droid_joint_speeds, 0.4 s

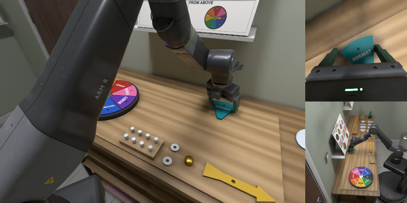R joints -24 57 71 -10 33 19, 709 201 26, 36 6 -93, 21 -98 2, 104. Torso joints 405. Base. Camera 241 -153 444, 30 73 -61, 91 -41 -5

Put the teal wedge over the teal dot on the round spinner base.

[0.00, -0.01, 0.00, 0.00, 0.01, 0.00, 0.23, 0.000, 0.000, 0.000, 0.000]
